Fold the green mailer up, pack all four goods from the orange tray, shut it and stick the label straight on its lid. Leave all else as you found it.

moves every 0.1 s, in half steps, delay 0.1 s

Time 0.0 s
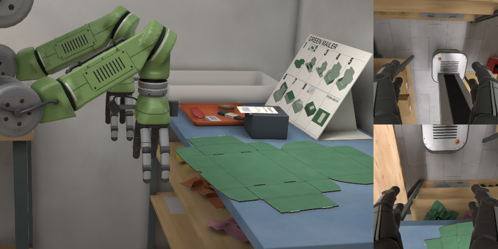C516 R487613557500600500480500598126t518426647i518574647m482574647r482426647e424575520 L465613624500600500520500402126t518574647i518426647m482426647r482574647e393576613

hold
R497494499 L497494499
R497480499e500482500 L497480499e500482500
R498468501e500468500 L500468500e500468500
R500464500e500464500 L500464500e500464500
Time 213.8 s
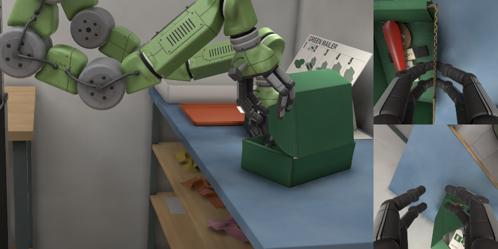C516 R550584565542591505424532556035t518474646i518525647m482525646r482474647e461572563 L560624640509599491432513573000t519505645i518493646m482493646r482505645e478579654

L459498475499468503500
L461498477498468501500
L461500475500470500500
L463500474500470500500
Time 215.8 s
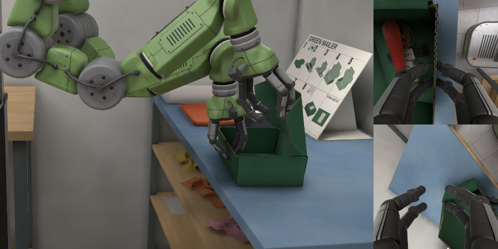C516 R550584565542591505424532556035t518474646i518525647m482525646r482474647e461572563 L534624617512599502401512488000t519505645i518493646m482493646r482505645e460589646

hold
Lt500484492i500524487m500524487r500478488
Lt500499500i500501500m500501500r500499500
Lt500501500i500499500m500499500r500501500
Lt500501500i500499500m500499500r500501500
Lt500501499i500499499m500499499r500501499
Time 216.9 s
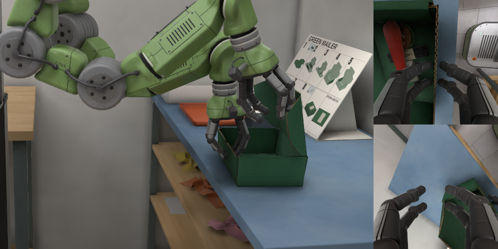C516 R550584565542591505424532556035t518474646i518525647m482525646r482474647e461572563 L534624617512599502401512488022t519520646i518482646m482482646r482518646e460588646

Lr500504501
Li500498500
Lm500499500
hold
L494486502
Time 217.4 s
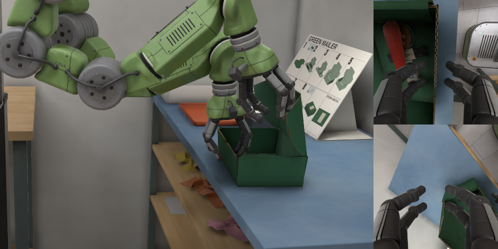C516 R550584565542591505424532556035t518474646i518525647m482525646r482474647e461572563 L534624617512599502401512488034t519526647i518475647m482475647r482525647e460589646

L490462501
L487440504500504500500
L485428511502512499500
L485434526506526498500
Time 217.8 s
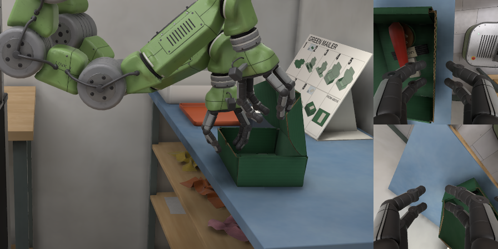C516 R550584565542591505424532556035t518474646i518525647m482525646r482474647e461572563 L532615617513599501401513491035t519526647i518475647m482475647r482525647e460585646

L486454542508542498500
L488472554510552497500
L489476558511556496500
L491476557511556496500
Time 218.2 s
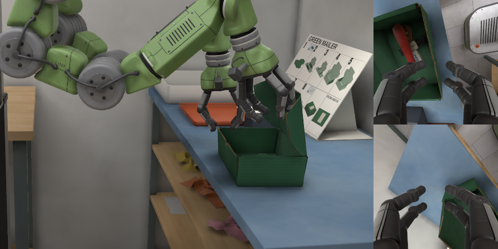C516 R550584565542591505424532556035t518474646i518525647m482525646r482474647e461572563 L530606626516599502404515522035t519526647i518475647m482475647r482525647e456580650

L490476555511556494500
L491476557513556494500
L493476557515554493500
R501496510508502498500 L496476560517554493500
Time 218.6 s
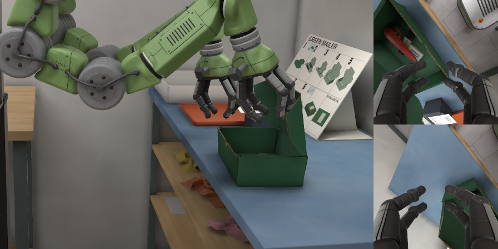C516 R550584565542591505424532556035t518474646i518525647m482525646r482474647e461572563 L528601638521598503421515559035t519526647i518475647m482475647r482525647e450578655

R506492525521504493500 L498474561518552490500
R509490537531506490500 L501472563519552488500
R511488541534506487500 L500472561521552487500
R511488541534508487500 L500472561521552487500
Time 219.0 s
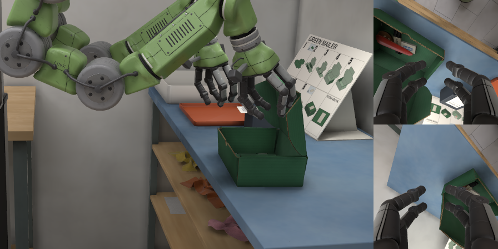C516 R552582571546587517427526563035t518474646i518525647m482525646r482474647e460573563 L528596650530595505450511586035t519526647i518475647m482475647r482525647e445578658

R511490541536508489500 L500472561521552487500
R511490541536506489500 L504472560521552485500
R511490541534506487500 L507472555519552486500
R508492531526506490500e489514499 L516472539515550481500e470474511
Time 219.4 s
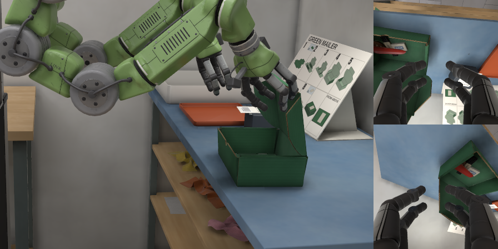C516 R555580580554576535432515572035t518474646i518525647m482525646r482474647e457576562 L530590663541591505486501599035t519526647i518475647m482475647r482525647e441578661

R503496516515504495500 L531472518507550475500
L542472501501548470500
L549474495499548469500
L544474494500542473500
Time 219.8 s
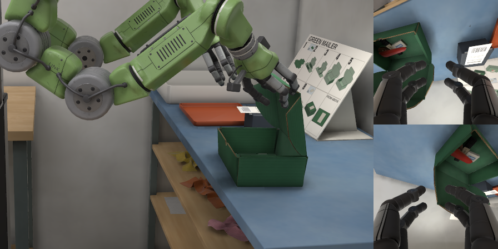C516 R555579584557571541434510575035t518474646i518525647m482525646r482474647e456578562 L537584666556583492521495598035t519526647i518475647m482475647r482525647e440577664

L534480496500534479500
L524486497499526484500
L522488495497524484500
L518488497498520486500
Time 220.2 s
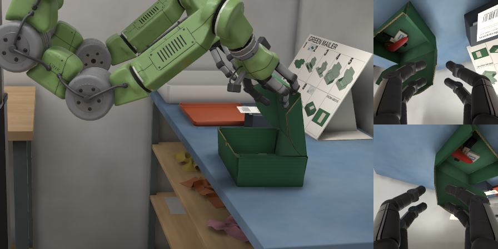C516 R556579584557571541434510575035t518474646i518525647m482525646r482474647e456578562 L545581665563574477543491590035t519526647i518475647m482475647r482525647e444579666

Re502498499 L510490499500512492500e542544514
hold
hold
hold
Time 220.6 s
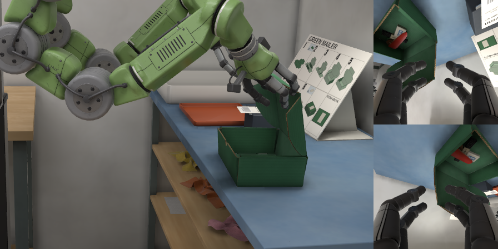C516 R556580584557571541434510575035t518474646i518525647m482525646r482474647e456577562 L547579665565571472549489586035t519526647i518475647m482475647r482525647e449584667

hold
hold
R498498501 L499500498
R498498501 L499500498
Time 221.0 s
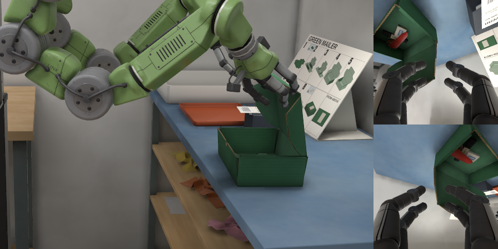C516 R555579584557571541434510575035t518474646i518525647m482525646r482474647e455577562 L547579664565571472549489587035t519526647i518475647m482475647r482525647e449584667

hold
hold
hold
hold
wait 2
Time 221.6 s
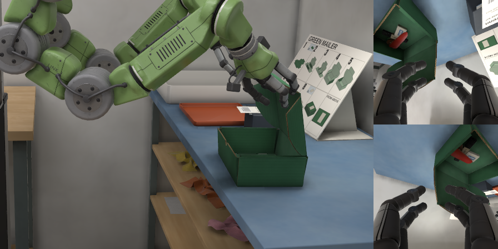C516 R555579584557571541434510575035t518474646i518525647m482525646r482474647e455577562 L547579664565571472549489587035t519526647i518475647m482475647r482525647e449584667

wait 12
R516520510499494498500 L515520493501502497500
R531540520499490496500 L531540486501506497500
R536546522 L537546484
R532540521 L536538487
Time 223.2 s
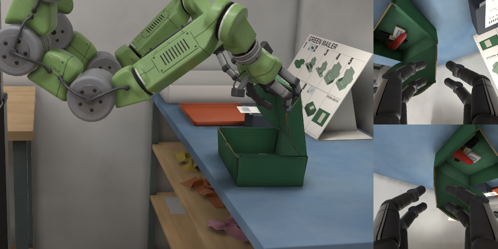C516 R559584586556571543431511572035t518474646i518525647m482525646r482474647e458579562 L551584662565570471551488585035t519526647i518475647m482475647r482525647e453590668

R526534521 L529534485
R521528519 L523526486
R510516512 L512514490502500499500
R501504504
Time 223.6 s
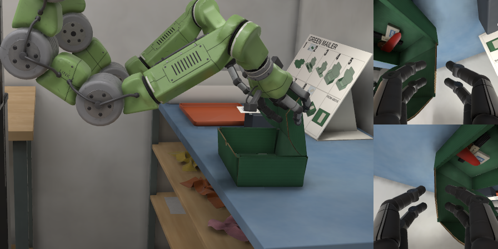C516 R565592590556571543431511571035t518474646i518525647m482525646r482474647e460581563 L557591660565571471551488585035t519526647i518475647m482475647r482525647e457594667

hold
L498500501
hold
hold
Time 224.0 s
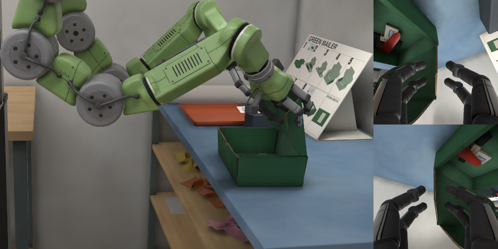C516 R565592591557570543431512572035t518474646i518525647m482525646r482474647e460581563 L558592659565571471551488585035t519526647i518475647m482475647r482525647e457594667

hold
L498498501
R500498500 L499498503
hold
hold
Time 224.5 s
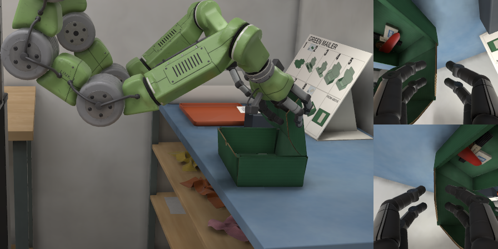C516 R566592591557570543431512572035t518474646i518525647m482525646r482474647e461581563 L558592660565571471551488585035t519526647i518475647m482475647r482525647e457594667

hold
Rt500505500i500495500m500496500r500505500 Lt500495500i500505500m500505500r500494500
hold
Ri500495500r500505500 Lt500495500m500505500
Rt500505500i500495500m500496500r500505500 Lt500495500i500505500m500505500r500494500
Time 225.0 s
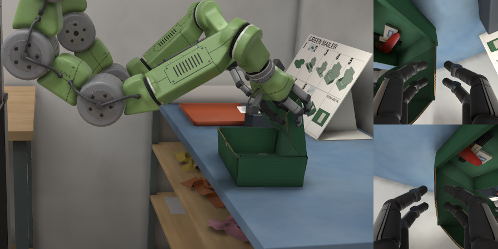C516 R566592591557570543431512572026t518479646i518521647m482522646r482479647e461581563 L558592660565571471551488585026t519521647i518479647m482479647r482520647e457594667

Ri500495500m500496500r500505500 Lt500495500i500505500m500505500r500494500
Rt500504500i500495500m500496500r500505500 Lt500495500i500505500m500505500
Rt500504500i500495500m500496500r500505500 Lt500495500i500505500m500505500r500494500
Rt500504500i500495500m500496500r500505500 Lt500495500i500505500m500505500r500494500
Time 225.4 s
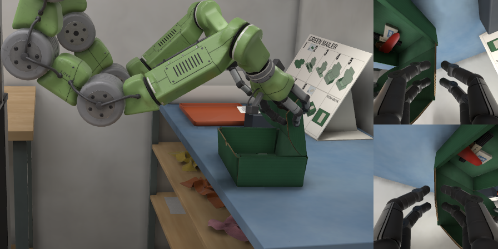C516 R566592591557570543431512572016t518484646i518515647m482518646r482484647e461581563 L558592660565571471551488585015t519515647i518484647m482484647r482514647e457594667

Rt500504500i500495500m500496500r500505500 Lt500495500i500505500m500505500r500494500
Rt500504500i500495500m500496500r500505500 Lt500495500i500505500m500505500r500494500
Rt500504500i500495500m500496500r500505500 Lt500495500i500505500m500505500r500494500
Rt500504500i500495500m500496500r500505500 Lt500495500i500505500m500505500r500495500
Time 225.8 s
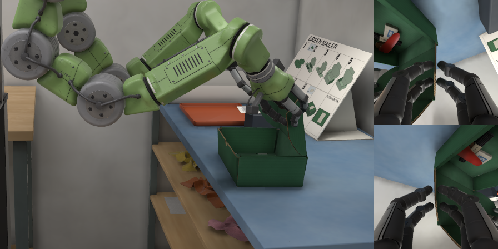C516 R566592591557570543431512572005t518489646i518510647m482513646r482490647e461581563 L558592660565571471551488585003t519509647i518490647m482490647r482508647e457594667

Rt500504500i500494500m500496500r500505500 Lt500495500i500505500m500505500r500498499
Rt500504500m500496500r500505500 Lt500495497i500509496m500509496r500490495
Rt500499500i500499499m500496500 Lt500483490i500526485m500526485r500473484
Rt500499500m500496500r500500499 Lt500473481i500539471m500539471r500460470
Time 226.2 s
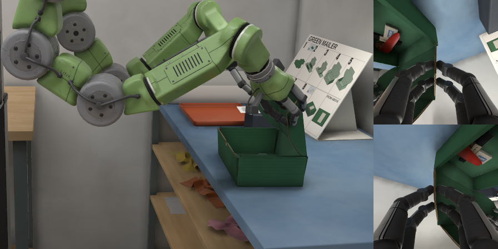C516 R566592591557570543431512572000t518491647i518507648m482510647r482493647e461581563 L558592660565571471551488585000t519506646i518492646m482492647r482506647e457594667

R495500504502508499500t500508497i500487494m500491496r500511495 L497498497497492499500t500470479i500541467m500541467r500457465
R490502507504522499500t500521490i500471484m500475486r500527484 L493498492496480499500i500541468
R487502512506532500500t500531481i500459471m500462472r500541470 L489498487493470498500r500458467
R488500514506536500500t500532478i500458467m500460469r500543466 L489498485493464498500i500540469
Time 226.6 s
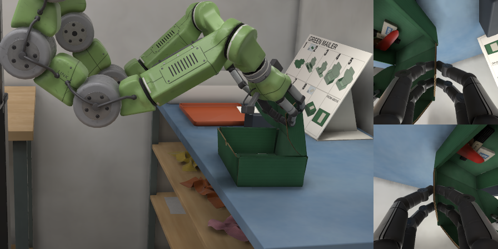C516 R565592592562569537441510580000t518492647i518505646m482507646r482495646e457582564 L557592659568570478540490591000t519505645i518493646m482493646r482505646e454595665

R488500514508536500500r500542466 L491500484493464498500t500472481
R488502514508536498500r500541467 L493502483492464496500
R490502516508536498500 L495502483492464496500
R490502516510536497500 L492502482492464496500
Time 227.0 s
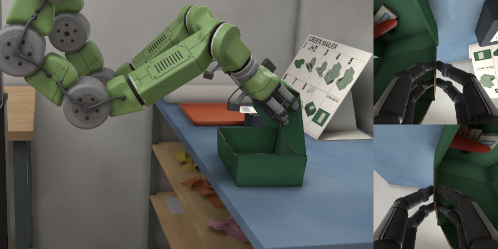C516 R563592594570568523464506593000t518493646i518505646m482507645r482495646e451584566 L556592656573568493515494599000t519505645i518493646m482493646r482505646e449597661

R488502516510534497500 L492502482492464494500
R489502518509534495500 L492502482492466494500
R486506515510532491500 L489504485493470490500
R481510512510524484500 L483510486497478482500
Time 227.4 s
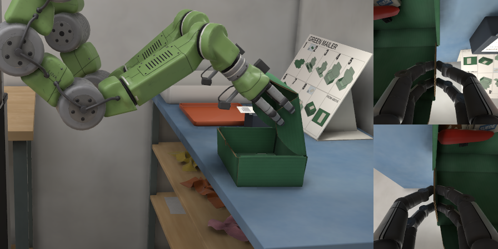C516 R561593596576564509488500599000t518493646i518505646m482507645r482495646e447585567 L555593653576564508490500600000t519505645i518493646m482493646r482505646e446598658

R475518506507514477500 L476520489499486475500
R467524502505506469500 L468524493501494468500
R464530499503502463500 L465528494504500465500
R465532496503500461500 L465532496505502463500
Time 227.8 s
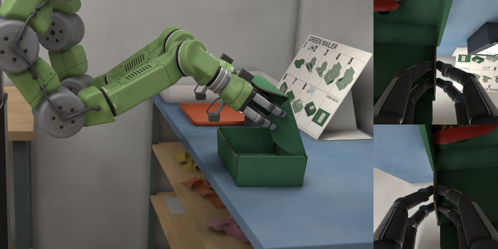C516 R556597597588547506495498600000t518493646i518505646m482507645r482495646e434590562 L550597652587548513484502599000t519505645i518493646m482493646r482505646e428601661

R470534497504498461500 L470534497504500461500
R472536496504500461500 L472536496503500461500
R474538498504500461500 L474538498503500461500
R479540498503500461500 L477540501504500461500
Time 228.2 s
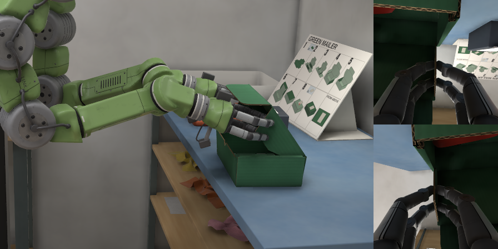C516 R551604596597522507494496600000t518493646i518505646m482507645r482495646e422594555 L544603652596522515484503599000t519505645i518493646m482493646r482505646e412601666

R484532501503498470500 L482532497503502470500
R490518503 L490518495502504485500
hold
hold
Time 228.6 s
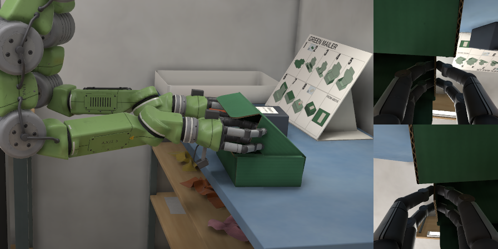C516 R549608596599509508492496600000t518493646i518505646m482507645r482495646e419596553 L542607651599509514486504599000t519505645i518493646m482493646r482505646e408600668

hold
Rt500517491i500476487m500478488r500524486
Rt501500500i500499500m500499500r500501500
Rt500499500i500501500m500501500r500499500
Rt500499500i500501500m500502500r500499500
Rt500499499i500502499m500502499r500500499
Rt500499499i500502500m500502500r500499499
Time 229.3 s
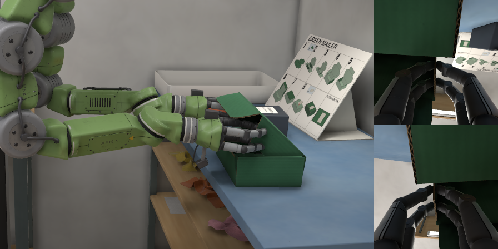C516 R549608596599509508492496600001t518489647i518507646m482509645r482491647e419596553 L542607651599509513486504599000t519505645i518493646m482493646r482505646e408600668

Rt500492499i500511500m500509501r500491499
Rt500488499i500512500m500510501r500487499
Rt500488500r500486499
Rt500496500i500506500r500494500
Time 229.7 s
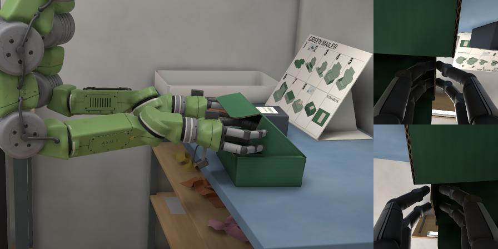C516 R549608596599509508492496600023t518478646i518517646m482518646r482480646e419596554 L542607651599509513486503599000t519505645i518493646m482493646r482505646e408601668

Rt500501501r500499501
Rr500502501
hold
Rt500501500
R487498498
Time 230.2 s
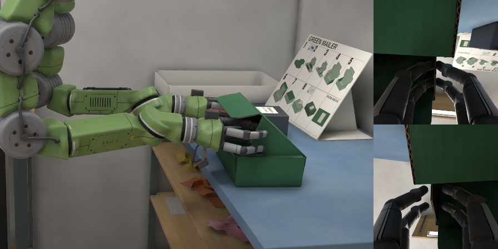C516 R549608596599509508492496600024t518479647i518520646m482519646r482479647e420596554 L542607651599509513486503599000t519505645i518493646m482493646r482505646e408601668

R465496496
R448494495500498500500m500501500
R442494495
R458494473494504508500
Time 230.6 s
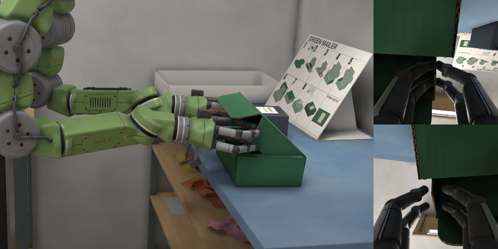C516 R541607595599509509492496600024t518480647i518520646m482520646r482480647e413594548 L542607651599509513486503599000t519505645i518493646m482493646r482505646e408601668

R490490436482514524500
R516486409475520535500
R522486403473522540500
R520482424471510541500
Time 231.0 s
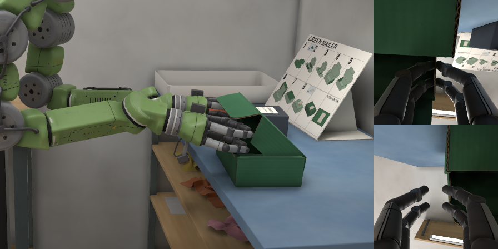C516 R540605581596527497501508600024t518480647i518520646m482520646r482480647e410589552 L542607651599509514486503599000t519505645i518493646m482493646r482505646e408601668

R516470465468488537500
R515460495468470533500
R517456507470464530500
R518456509470462530500
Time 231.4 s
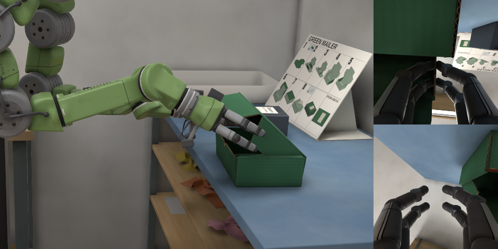C516 R543600574587549497487529595024t518480647i518520646m482520646r482480647e417586559 L542607651599509514486503599000t519505645i518493646m482493646r482505646e408601668

R516458510470462530500
R515458508470462530500
R515458508470462530500
R517456507470462530500
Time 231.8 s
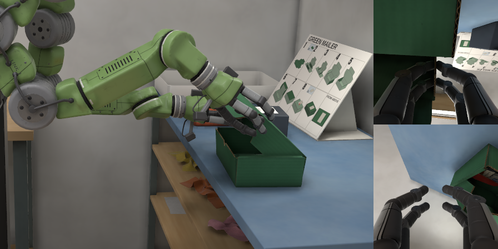C516 R546592576574567507455542579024t518480647i518520646m482520646r482480647e433582563 L542607651599509514486503599000t519505645i518493646m482493646r482505646e408601668

R517458507468462531500
R511462515470462530500
R503468530472462530500e586458515
R495478552474460529500e576468520
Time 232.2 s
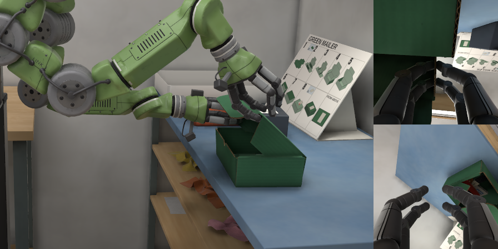C516 R549584579556582508428544553024t518480647i518520646m482520646r482480647e451573566 L542607651599509514486503599000t519505645i518493646m482493646r482505646e408600668

R486490576475456527500
R478498591477454526500
R474502596479454526500e546468538
R476500598479454526500
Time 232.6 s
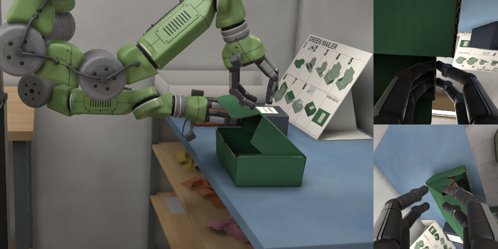C516 R545583595537593507408535519024t518480647i518520646m482520646r482480647e462566572 L542607651599509514486503599000t519505645i518493646m482493646r482505646e408600668

R478502597479454526500
R482498575485464519500
R487498538493482511500
hold
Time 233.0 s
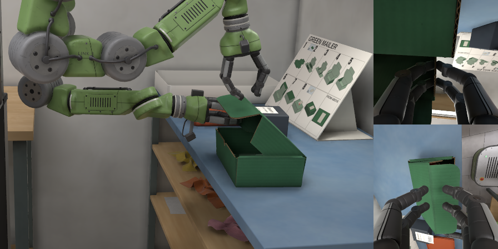C516 R541583613521598502403521488024t518480647i518520646m482520646r482480647e468559580 L542607651599509513486503599000t519505645i518493646m482493646r482505646e408600668

R497500497
hold
hold
R508514500500500506500t500497500i500503500m500503500r500497500
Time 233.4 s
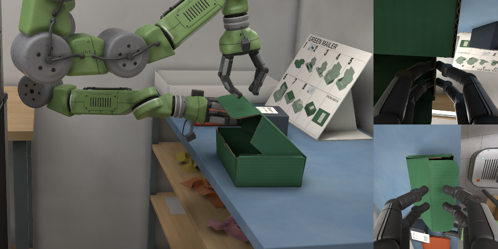C516 R541583613520598502403520488024t518480647i518520646m482520646r482480647e468559580 L542607651599509514486503599000t519505645i518493646m482493646r482505646e408600668

R518526498498502515500t500492500i500509500m500509500r500491500
R516530499499502517500t500486500i500514500m500514500r500486500
R508526500498500515500t500485500i500516500m500515500r500485500
R500524500498500515500
